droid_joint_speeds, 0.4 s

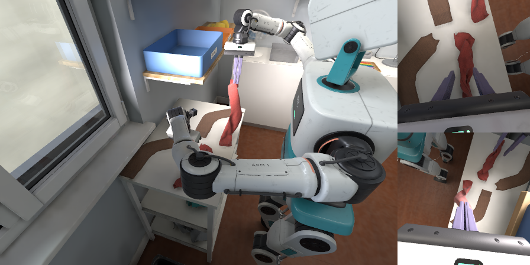R joints 122 66 -97 108 -63 101 -53, 385 -289 1108, -3 16 -99, 99 15 0, 2. L joints 89 21 -100 79 -78 68 -41, 510 24 888, -3 -26 -96, -99 11 0, 53. Torso joints 375. Base. Camera 254 578 1545, 27 -70 -66, -94 -34 -2

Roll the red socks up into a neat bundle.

[0.11, 0.12, 0.11, -0.33, -0.03, 0.38, -0.34, 0.96, 0.02, -0.25, -0.03, -0.11, -0.06, 0.03, 0.23, 0.61, 0.000, 0.000, 0.000, 0.000]
